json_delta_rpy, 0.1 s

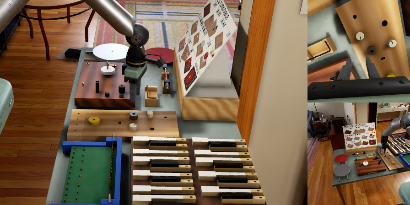R 566 145 854, -1 0 -100, -30 -95 0, 36. Base. Camera 542 -1275 1673, 5 86 -51, 100 -4 5

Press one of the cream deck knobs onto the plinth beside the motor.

{"arm": {"position": {"x": 15.8, "y": -9.7, "z": -6.1}, "rotation": {"roll": 0.0, "pitch": 0.1, "yaw": -2.3}}}
